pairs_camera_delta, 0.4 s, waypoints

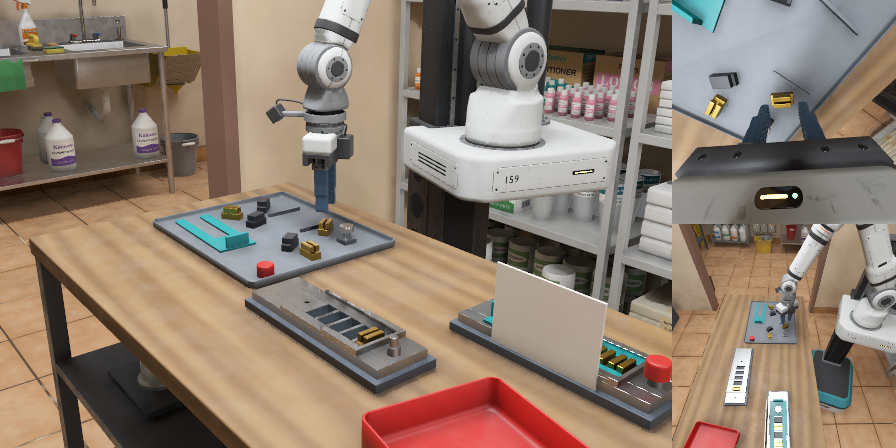R -17 -40 1220, 0 94 33, 25 -32 91, 37. Base. Camera 1316, 0 -94 -34

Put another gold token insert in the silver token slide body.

position x=+0 y=+29 z=+8 | base forward=+0 left=+0 turn_left=+0.0
